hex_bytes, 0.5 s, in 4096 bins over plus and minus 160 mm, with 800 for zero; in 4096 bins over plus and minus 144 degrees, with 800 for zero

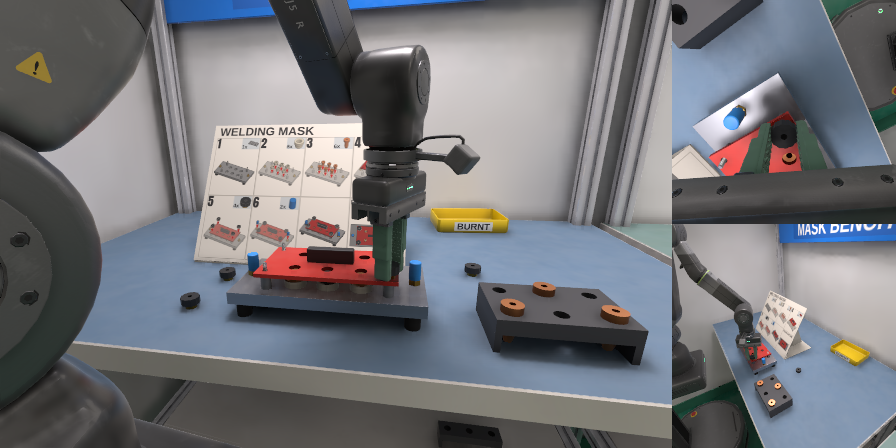R 67 181 424, 0 100 0, -59 0 -81, 25. Base. Camera 265, 0 28 96, 100 2 0

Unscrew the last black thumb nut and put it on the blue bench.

800800800800801473FFF800800800
